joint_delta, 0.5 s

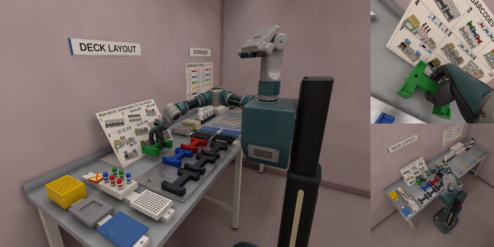R joints 94 22 -98 98 56 -76 82, 585 47 62, 0 0 -100, 100 1 0, 26, tips 15 25 124, 24 67 125, 6 67 126, -10 41 57, -21 41 52. Torso joints 592. Base. Camera -82 761 489, 53 -79 -30, -84 -55 -4

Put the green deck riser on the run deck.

R508501508500511493493485t502522493i499488496m499488495r500502499l500501499 B500500500
